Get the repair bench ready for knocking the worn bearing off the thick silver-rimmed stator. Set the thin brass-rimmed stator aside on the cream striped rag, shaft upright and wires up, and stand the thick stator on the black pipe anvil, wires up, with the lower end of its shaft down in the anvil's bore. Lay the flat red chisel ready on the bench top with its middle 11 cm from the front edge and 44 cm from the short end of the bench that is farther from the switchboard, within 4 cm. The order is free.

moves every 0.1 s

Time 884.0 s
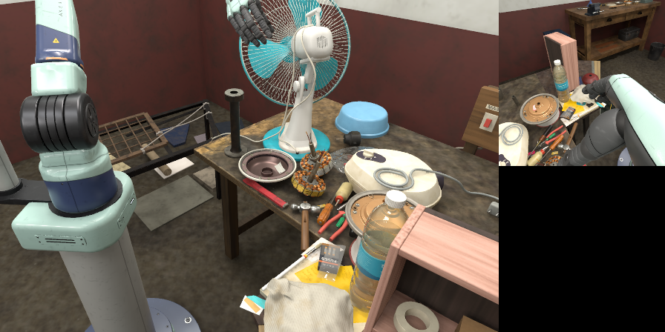C535 R510559475561577482486488402096t515488623i521606624m504606625r487607622l472604602e390518478

Rt500501500i500499500m500499500r500499500l500499500
R503503499498498501500t500511501i500488501m500488500r500488500l500491505
R508509497494495504500i500487501l500492504
R514518495488490507500t500515501i500487501m500488500r500489500
R520526493483486510500t500513500i500488500m500488500r500488500l501490504
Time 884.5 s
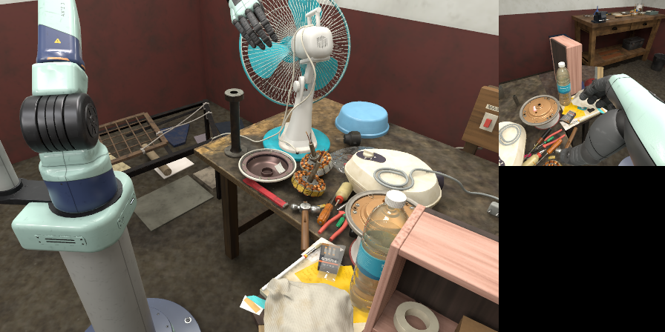C535 R513563474559578480495479402075t515502624i521591626m504593625r488594622l472594608e391519479

R525533491479482512500t500513500i500489500m500488500r500488500l500487502
R529538489477479514500t500512500i500490500m500488500r500488500l500487501
R530541489475477515500t500503500i500499500m500499500r500494500l500495500
R531543490475475516500t501513499i500494500m500498500r500495500l500498499
R532545492477474516500t500503500i500496500m500496500r500496500l500499500
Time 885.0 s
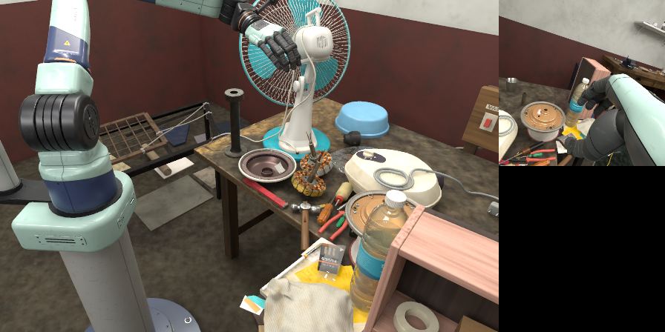C535 R525580469549581469532450420048t515518624i521579626m504582625r488579622l473580609e397524484

R533546492480472517500m500495500r500497500
R532547494484470518500t500502500i500497500m500499500
R531547495487469519500t500498500i500500499m500498500
R530547498492468519500i500501500
R530546499496468520500
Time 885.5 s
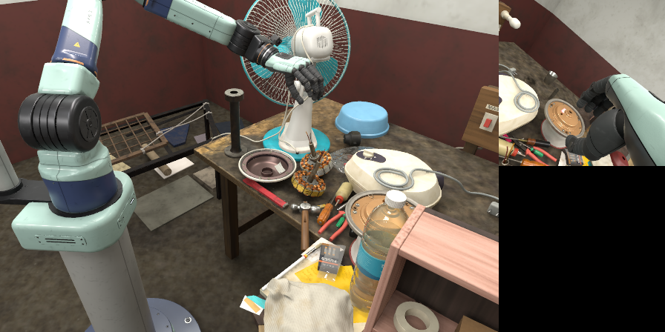C535 R539601467540587471575451455045t515517624i521577625m504577625r488577622l473579609e408525485

R529546500500467521500
R529545501502468522500
R526541502504470521500
R523535504505473519500e564479441
R521530505506476517500e562484436
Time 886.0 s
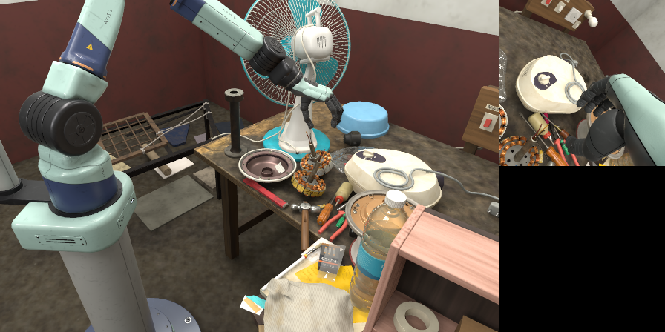C535 R548620469519597487598479493045t515517624i521577626m504577625r488577622l473579609e432517468

R519529504506477516500e562492433
R519528504505478516500e562499428
R517527504505478515500e561508426
R513528503505479515500e558515424
R507528502505480515500e553522427
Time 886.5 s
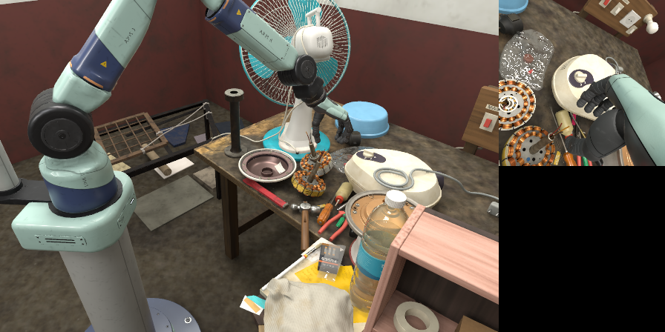C535 R554634471499600495597502524045t515517624i521577626m504577625r488577622l473579609e458517439

R502524500505482513500e542523437
R499518500505486511500
R499510499503491507500
hold
hold
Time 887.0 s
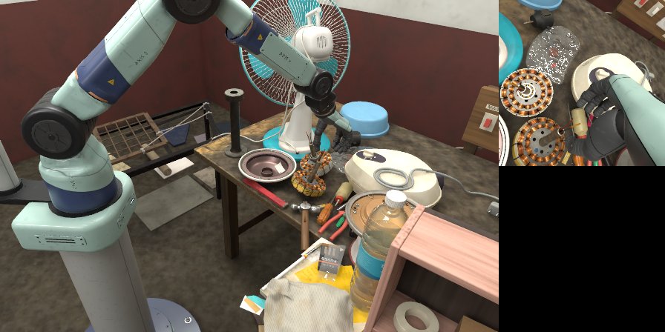C535 R553640471487599498591513540045t515517624i521577626m504577625r488577622l473579609e470525421

R500500500
hold
R499501500
R498507500501500500500
R496515499
R493526498501500501500
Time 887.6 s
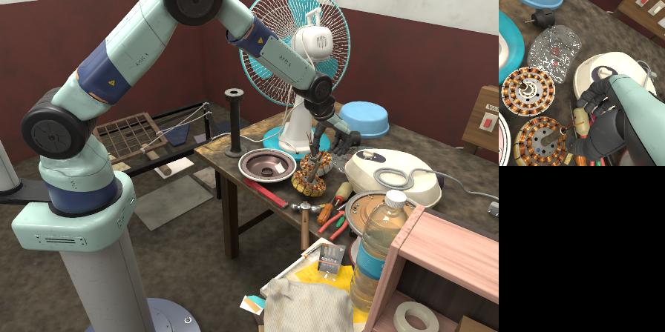C535 R552643471487599499591512540045t515517624i521577626m504577625r488577622l473579609e471526420

R491533497
R489537497
R489535498
R490531498
R492524499
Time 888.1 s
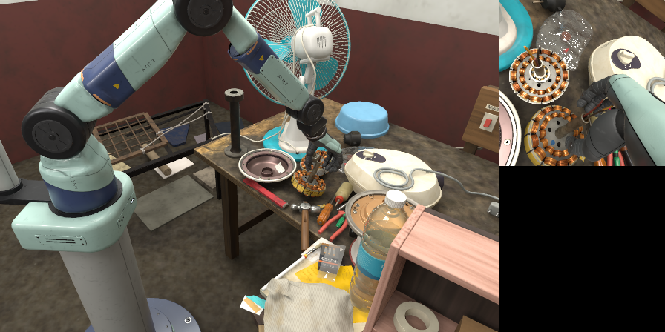C535 R548657470486599500591513540045t515517624i521577626m504577625r488577622l473579609e475531422

R495514500
R497507500
hold
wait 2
Rt500505500i500494500m500495500r500495500l500496500
hold
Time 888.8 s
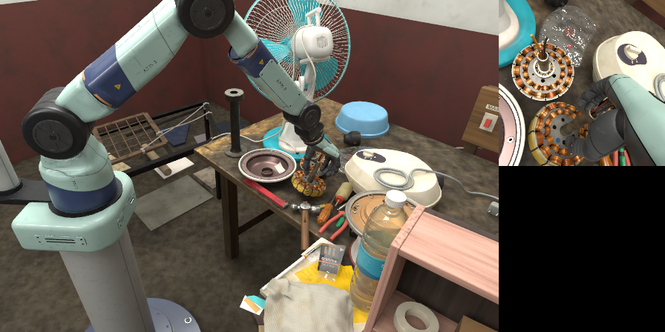C535 R547660470486599500591513540044t515517624i521576626m504576625r488576622l473579609e476532424

Ri500494500m500495500r500495500l500496500
Rt500504500i500494500m500495500r500495500l500496500
Rt500504500i500494500m500495500r500495500l500496500
Ri500494500m500495500r500494500l500496500
Rt500504500i500493500m500495500r500494500l500495500
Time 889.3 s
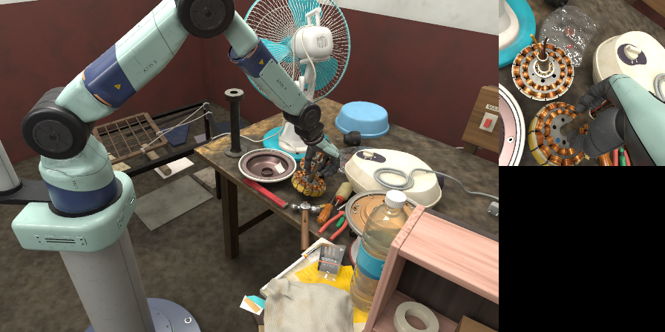C535 R547660470486599500591513540028t515524624i521566626m504567625r488568622l472572609e476532424

Rt500504500i500494500m500495500r500494500l500495500
Rt500504500i500493500m500495500r500494500l500495500
Rt499505500i500493500m500495500r500494500l500495500
Rt499505500i500493500m500494500r500494500l500494500
Rt500505500i500493500m500494500r500494500l500494500
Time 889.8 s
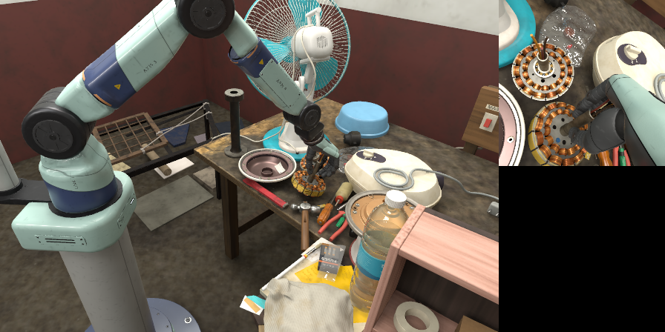C535 R547660470486599500591513540013t515530625i521556626m504559626r488558622l472564609e476532424

Rt500501500i500497499m500494500r500494500l500494500
Rm500494500r500494500l500494500
Rt500503499i500495498m500499499r500493500l500491500
Rt502515496i499489497m500498498l500491500
Rt503525491i498484494m500496497
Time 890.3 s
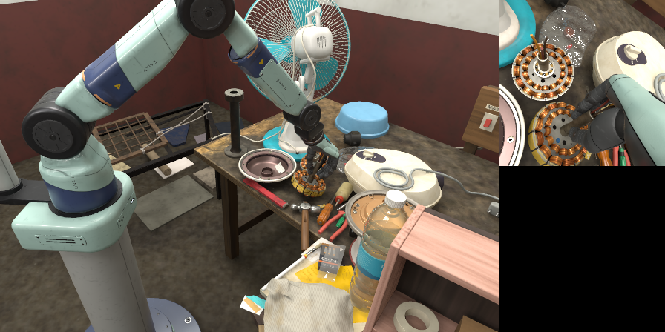C535 R547660470486599500591513540008t515531624i522554626m504553625r487549622l472552610e476532424

Rt504531487i498480492m500494497
Rt503523492i499484494m500496498
Ri500483493
Rt505526490i499481492m501495498
R500500500501500499500t504529487i497480491m501495497
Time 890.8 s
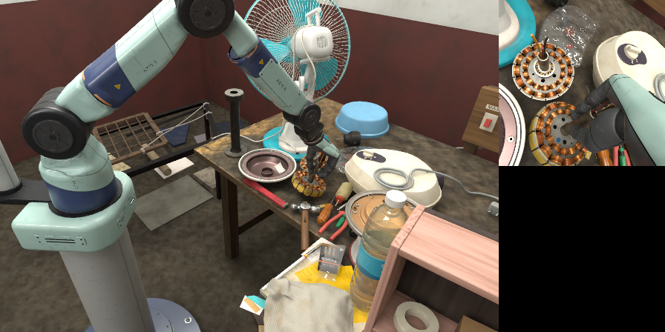C535 R547660470486599500591513540004t514533624i523552626m504552624r488548622l472549610e476532424

R499500500501500498500i496483492
R499499499501500497500t505528488i494487494m501493496
R498499499501500496500i496485493
R496499499501500495500
R495499500502500494500t506527489i494486494m501488495r500499500
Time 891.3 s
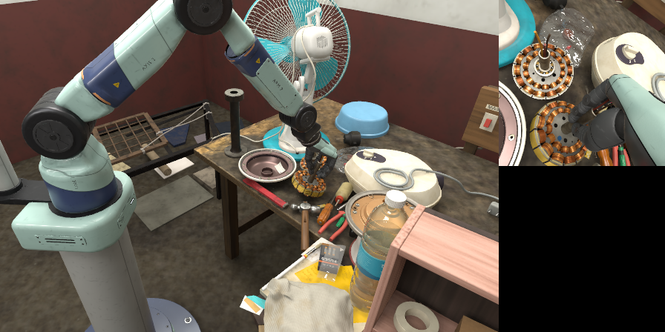C535 R546660470489599501591509540000t514537623i525547624m504555625r488548622l472549610e474530425

R494498500502500492500t505522491i494489495
R493498499502500491500t506522490m501483492
R491498500502500490500t505526488i495487493m501486494
R491497500503500490500i495489494
R491495500503500490500
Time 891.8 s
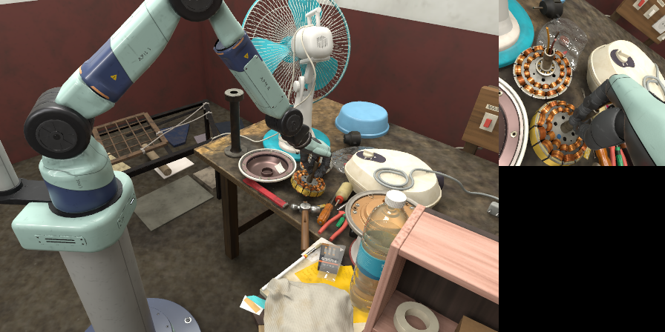C535 R544659469504600503591496540000t513542622i522544623m504559628r488547622l472549610e470527432

R491494499503501491500
R492493499503500491500t507522490i498488494m501482492
R493489499502500492500
R495482498502500494500e486488509
R495477498501500496500m501489495e483484503
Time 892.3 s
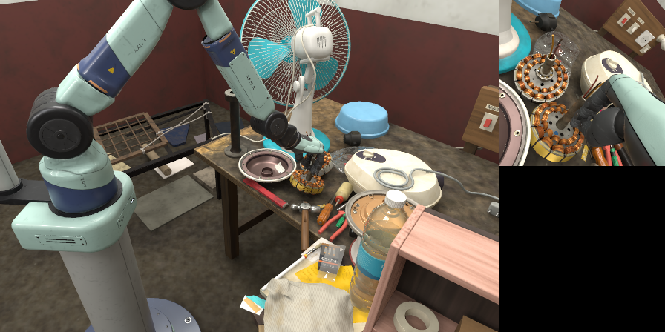C535 R541655469516598507590482540000t511548620i521542622m504554626r488547622l472549610e465524439

R497469497e480479494
R501505500500500501500e504503500
Ri499491495r500502500l500501500e510511502
Ri499493496r500504500l501504500
hold
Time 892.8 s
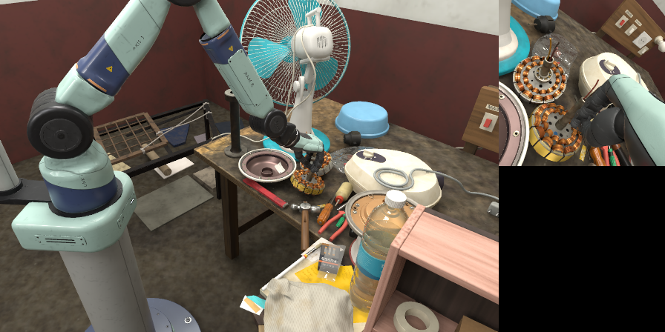C535 R541654469516598507590482540000t510548620i520542622m504553627r488548622l472550609e464523439

hold
R500490500499500503500i500493496m501489494l500501500
R501480500497500506500
R505466502496500511500
R511462504494500514500
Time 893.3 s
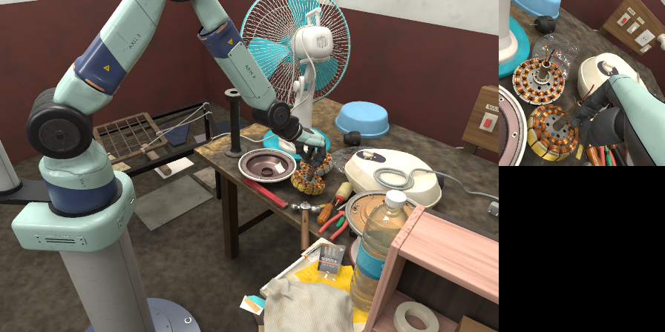C535 R541649469510599505591489540000t511548620i520542622m504554627r488551622l473553609e462519435

R522466509494500515500
R529476513494500515500
R531487514495500513500
R528493511496500510500
R518497507498500506500i498490495r500496500l500496500
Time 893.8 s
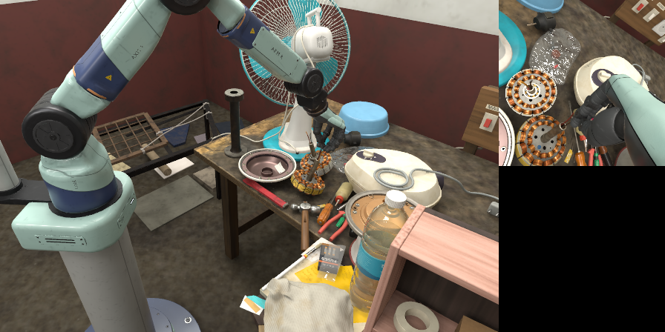C535 R551639473490599496591510540000t511549620i520542622m504554627r488551622l473553609e468523423

hold
hold
hold
hold
Rt506513494i499495497m500492495r500503500l499502500
Rt505496501i501509502m499507500r499513501l498508501
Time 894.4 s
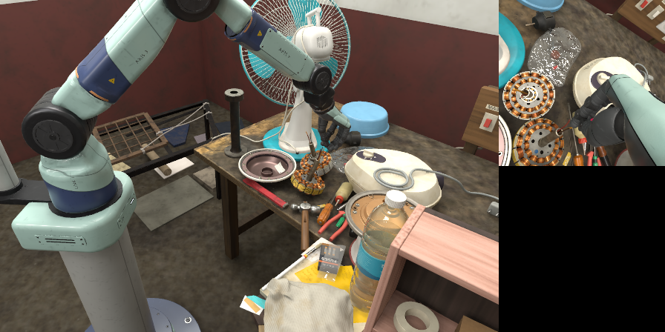C535 R553639474488599496591513540000t511548620i520541622m504554627r487548622l472550609e470525423

Rt504476504i501528504m500518499r499523502l498521501
Rt503472505i502533503m500521499r499527500l499525500
Rt503472505m500515499r501520499l501520499
Rt501485501i499514500m500508499r501509498
Rm500503500l502505499
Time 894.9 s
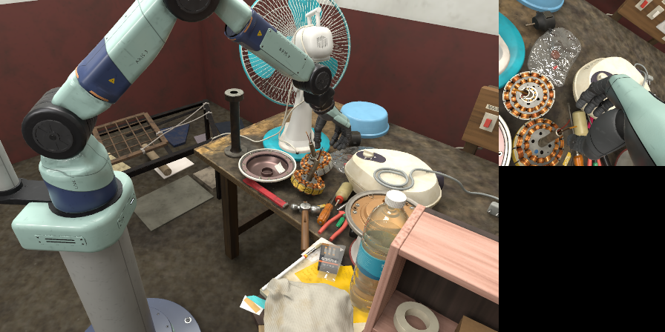C535 R553639474488599496591513540042t514519625i521576625m504576625r487577622l471577610e470524423

Rt501497500
hold
hold
R499505500
R498512501500500501500
R495523500
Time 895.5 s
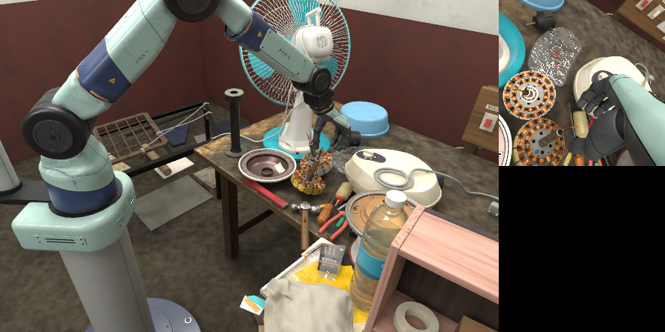C535 R553640474488599496591513540045t515517625i521577625m504577625r487577622l473579609e470525423

R492532500
R489538498500500501500
R488538498
R489533496
R491527497
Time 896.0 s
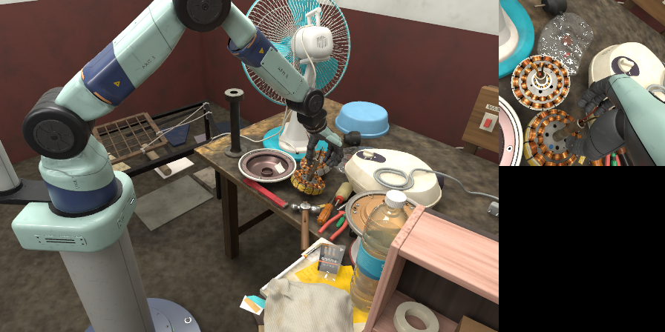C535 R548655473486599496591514540045t515517625i521577625m504577625r487577622l473579609e474530426

R493519498
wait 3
R500500500
hold
R500500499
R499500497
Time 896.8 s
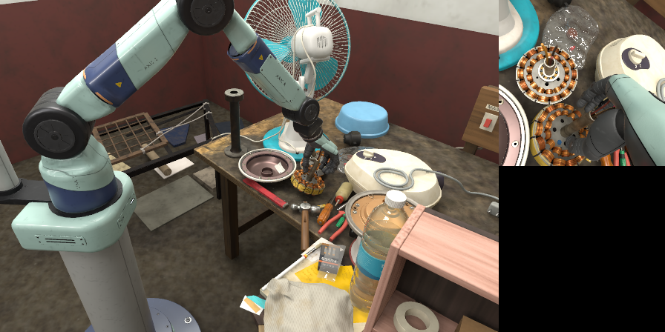C535 R547660473486599496591514540045t515517625i521577625m504577625r487577622l473579609e475532428

hold
R499499498
hold
hold
hold
Rt500506500i500495500m500495500r500495500l500495500
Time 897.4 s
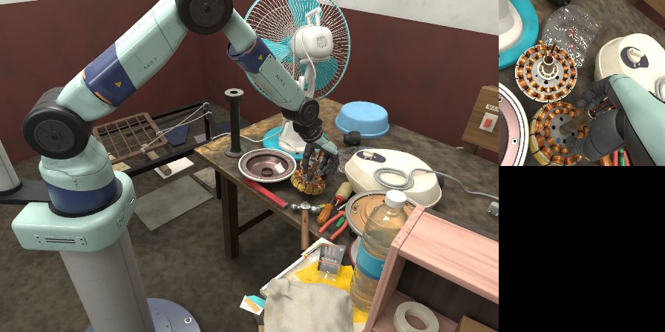C535 R546660472486599496591514540045t515517625i521577625m504577625r487577622l473579609e475531427

hold
Rt500506500i500495500m500495500r500495500l500495500
Rt500505500i500495500m500495500r500495500l500495500
Rt500505500i500495500m500495500r500495500l500495500
Rt500505500i500495500m500495500r500495500l500495500
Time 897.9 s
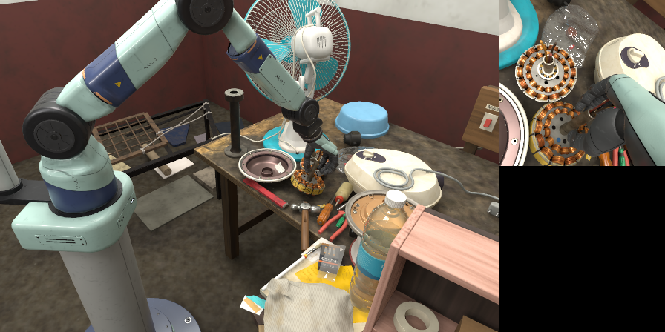C535 R546660472486599496591514540029t515525625i521569625m504569626r487569622l473571609e475531427

Rt500505500i500495500m500495500r500495500l500495500
Rt500505500i500495500m500495500r500495500l500495500
Rt500505500i500495500m500494500r500495500l500495500
Rt500505500i500495500m500494500r500495500l500495500
Rt500506500i500495500m500494500r500495500l500495500
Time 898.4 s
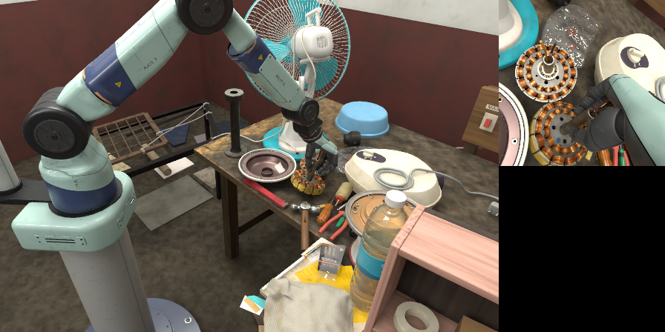C535 R546660472486599496591514540014t515532625i521561625m504561626r487561622l472563609e475531427

Rt500500499i500495500m500494500r500495500l500495500
Rt500500499i500495500m500494500r500495500l500495500
Ri500499500m500494500r500495500l500495500
Rt501508498i500496499m500499499r500494500l500494500
Rt502519495i500491497m500498498
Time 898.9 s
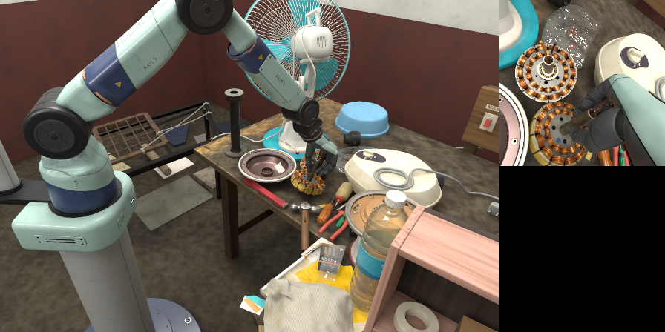C535 R546660472486599496591514540008t515532624i521558626m504553626r487553622l472555609e475531427

Rt503527490i499486494m500496496
Rt503527489i499486494
Rt504528488i499484493m501496498
Ri499482492
hold
hold
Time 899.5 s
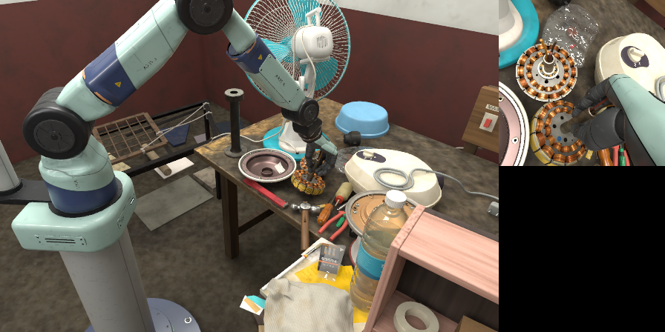C535 R546660472486599496591514540003t515536624i522557626m505551623r487551622l472553609e475531427

R501500500501500499500
R500500499
R499499498502500497500
R497499498503500497500
R496498497504501496500
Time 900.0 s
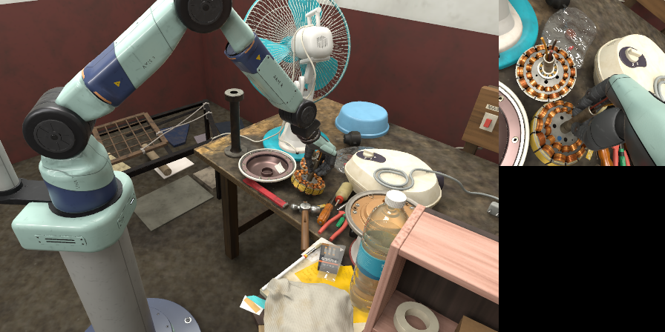C535 R546660471489599499591511540003t515538623i523559626m505552624r487551622l472553609e474531427

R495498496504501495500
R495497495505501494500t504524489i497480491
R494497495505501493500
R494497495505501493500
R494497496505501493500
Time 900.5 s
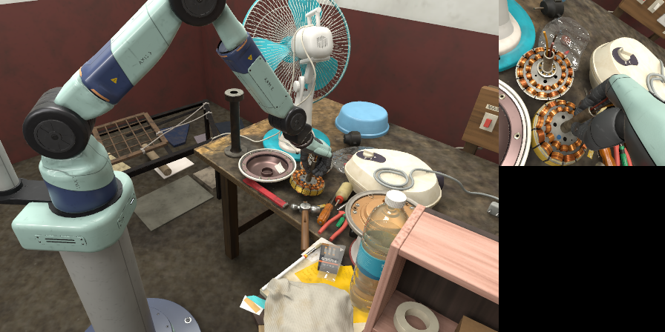C535 R544659470498600506592499539003t515537623i519560626m505551624r487551622l472553609e472528427

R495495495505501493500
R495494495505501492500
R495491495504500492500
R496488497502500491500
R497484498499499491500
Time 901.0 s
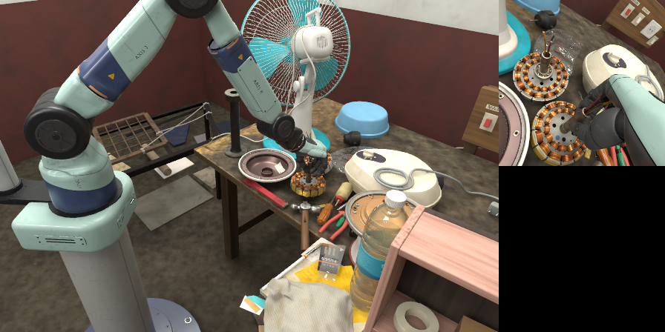C535 R542657468510599511591486538002t515538623i518560626m505549623r487551622l472553609e469525430

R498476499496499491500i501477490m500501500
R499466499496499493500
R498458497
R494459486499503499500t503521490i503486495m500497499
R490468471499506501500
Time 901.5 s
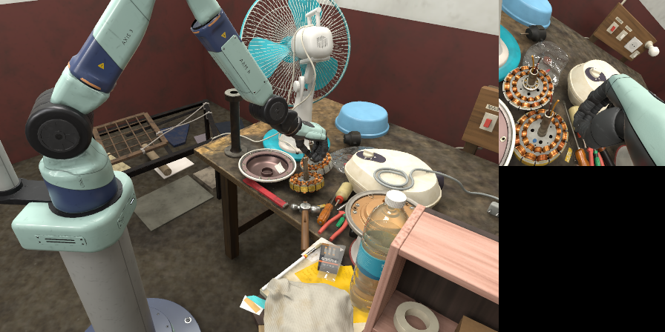C535 R542643467518598507590481539000t516545621i518554624m505551623r487551622l472553609e459516433

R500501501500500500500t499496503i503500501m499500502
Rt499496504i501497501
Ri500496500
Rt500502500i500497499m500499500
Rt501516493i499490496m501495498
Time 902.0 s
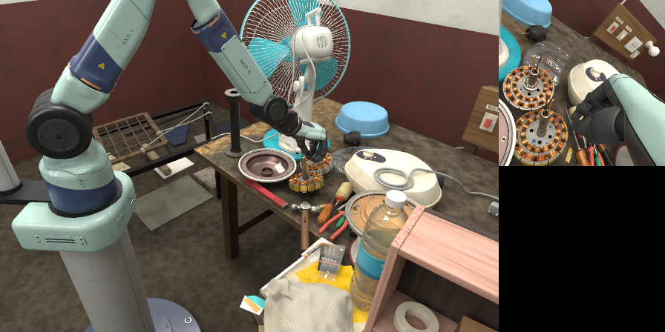C535 R542644467518598507590481539000t515542624i521553626m504550625r487551622l472553609e459516433

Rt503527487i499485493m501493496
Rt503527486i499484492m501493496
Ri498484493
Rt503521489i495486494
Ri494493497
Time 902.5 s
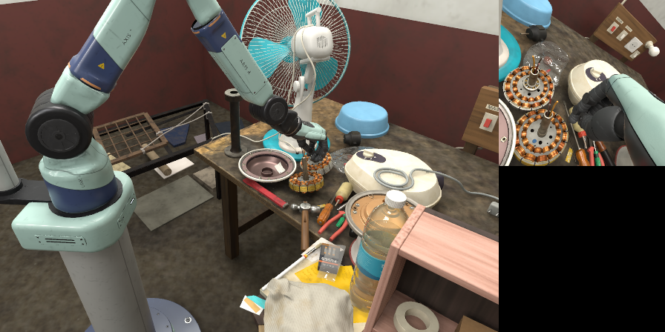C535 R542644467518598507590481539000t516556618i524547624m504548624r487551622l472553609e459516433

Rt502513493i495492496
Ri497490495
Rt504509495i499492496m500496498r500502500l500502500
Rt502492502i499506501m500507501r499511501l499510501
Rt500470506i499523503m500518502r500523501l499519501
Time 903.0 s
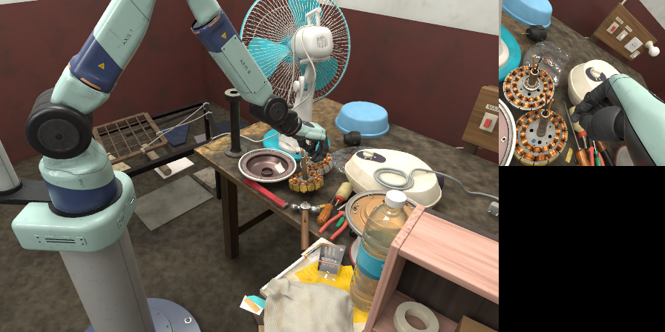C535 R542644467518598507590481539000t514557618i522549624m504549624r487554622l472556609e459516433

Rt501462507i501528502m499529503r500524500l500519501
Ri500522502m500525503r501515499l501513500
Ri500517502m500518502r500507499l501509499
Rt500488500i498506499m501504499l501506499
Ri499505500r500501500
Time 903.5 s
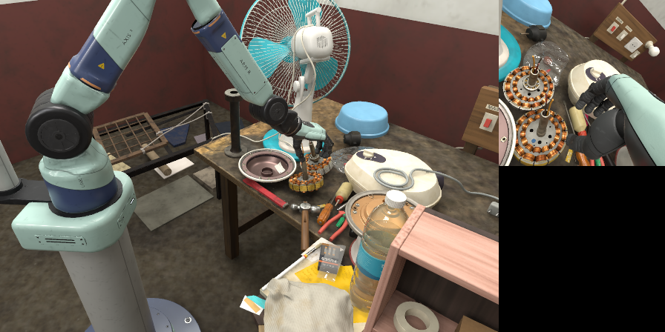C535 R542644467518598507590481539041t515519625i521574625m504576625r487578622l472578610e459516433

hold
hold
R499501502499500499500t500499500
R498503506496500498500
R495505512493500496500
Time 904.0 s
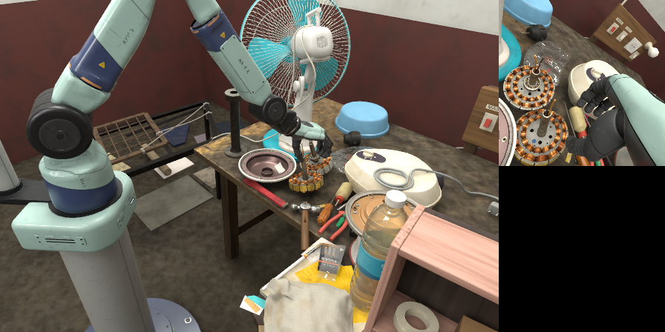C535 R541644468519598505590480540045t515517624i521577626m504576625r487578622l473579609e459517435

R493508518489500493500
R491510522486500491500
R491514524484499489500
R493518521485499489500
R497527513488500491500
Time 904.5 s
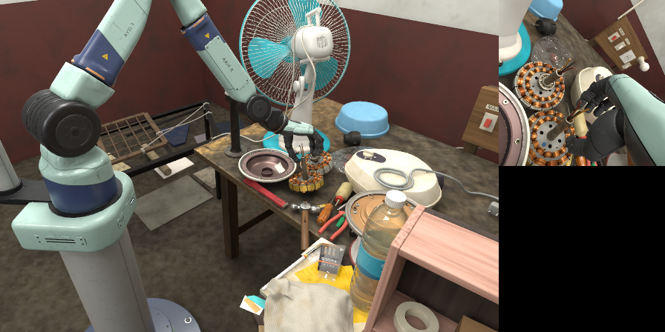C535 R539650476532594486586477545045t515517624i521577626m504576625r487578622l473579609e448524465

R500531504492500494500
R503531498
R503524496498500499500
R502514497
hold
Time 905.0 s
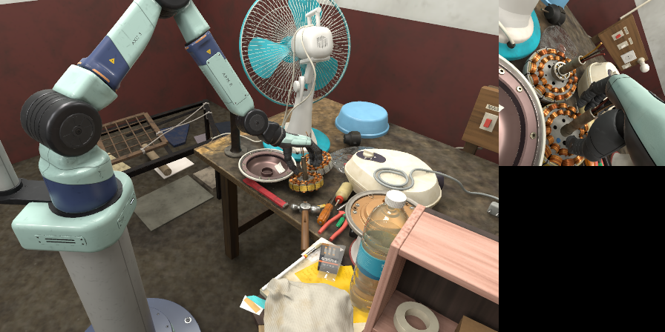C535 R540660475535592481586476546045t515517624i521577626m504576625r487578622l473579609e448535477

hold
hold
Rt500505500i500495500m500495500r500495500l500496500
hold
Ri500494500m500495500r500495500l500496500
Rt500504500i500495500m500496500r500495500l500496500
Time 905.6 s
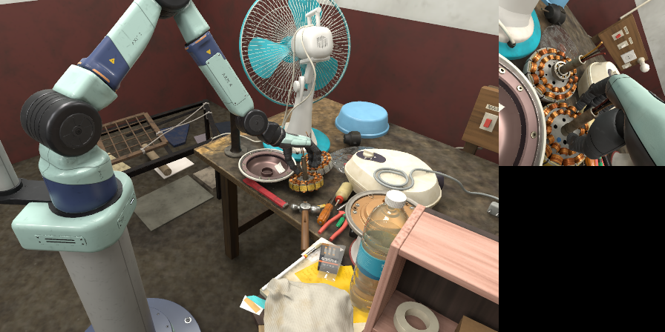C535 R540660475535592481586477546035t515521624i521571626m504571625r487572622l473575609e448536477

Rm500497500l500496500
Rt500503500
Rt500503500i500497500m500499500l500498500
Rt500502500i500499500
Rt500501500i500501500
Ri500501500
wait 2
Rt500504500i500494500m500495500r500495500l500495500
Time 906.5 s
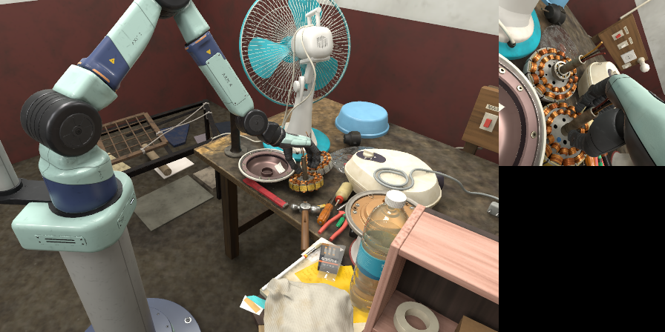C535 R540660475535592481586477546028t515526624i521568626m504568625r487569622l472571609e448536477

hold
Rt500504500i500494500m500495500r500495500l500495500
Rt500504500i500494500m500495500r500495500l500494500
Rt500504500i500494500m500495500r500495500l500494500
Rt500504500i500494500m500495500r500495500l500494500
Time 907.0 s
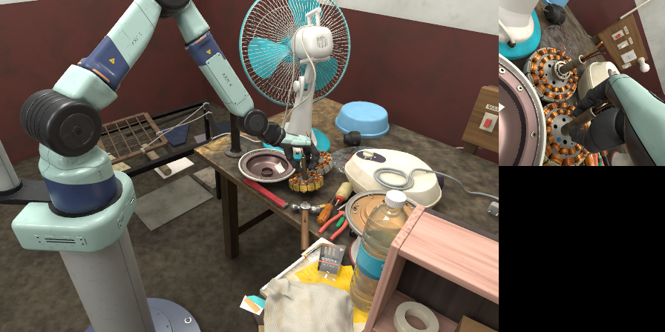C535 R540660475535592481586477546012t515532624i521558626m504560625r487560622l472561609e448536477

Rt500504500i500493500m500495500r500494500l500494500
Rt500499500i500499499m500495500r500494500l500494500
Ri500499499m500495500r500494500l500494500
Rm500495500r500494500l500494500
Rt500502500i500498500m500499500
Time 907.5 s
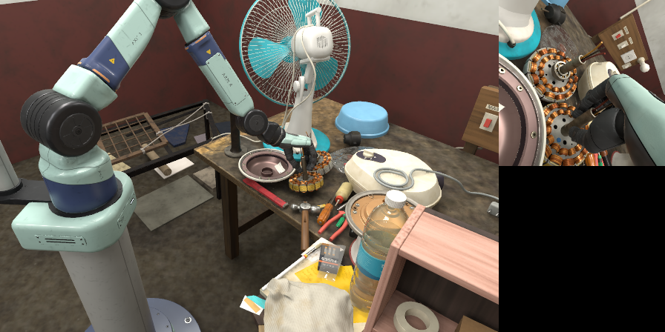C535 R540660475535592481586477546010t515531625i521557626m504553626r487551622l472552610e448536477

Rt501513497i499493498m500498498
Rt502524492i499487495m500495497r500498500
Rt503532487i499482493m501491496
Rt502523491i499486494m501494497r500498500
Rt502520492m501494497l500499500
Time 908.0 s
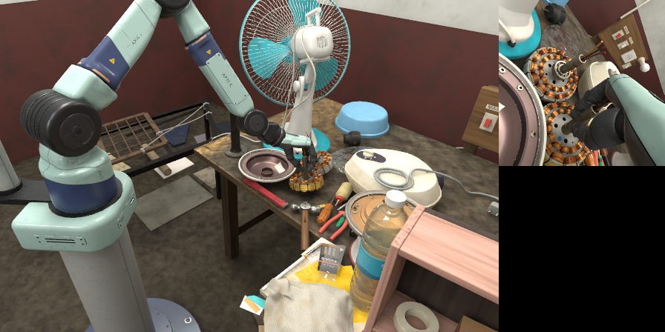C535 R540660475535592481586477546003t515537624i524555626m504554626r487549622l472551610e448536477

Rt502520493i496487495m500492497r500498500l501498500
R501500499501500499500
R501500498502499499500
R500500496504497497500
R499500494507495496500t504523490i497483493m502490495
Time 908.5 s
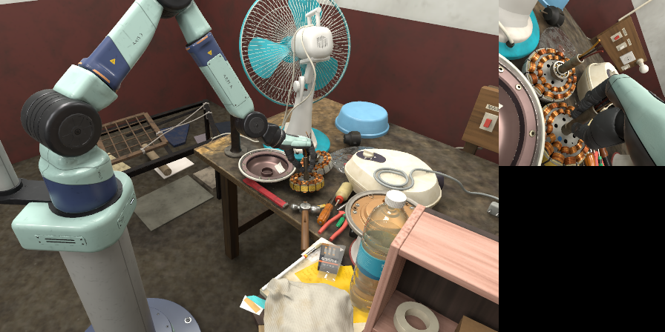C535 R540660474537591484584474547003t514537624i522556626m503555627r487547622l473549610e450535475

R498500492510494494500t504526489i497481493m502489495
R498500490513493493500t504529487i498480492m502488495
R497500490515491492500m501488494
R497501489516490491500i500477491m501487494
R497501490517490491500m502488494
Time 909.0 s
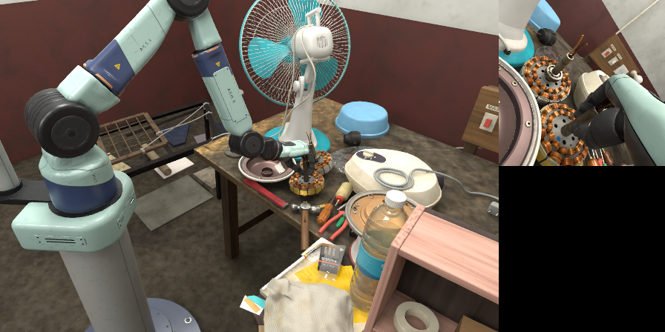C535 R539660471548588506575456549004t514537624i519558627m502553627r487547622l473549610e460535465

R498501490517490491500
R498501489517490491500e531524481
R499501490517490491500
R499500490515491492500
R500499492513492493500
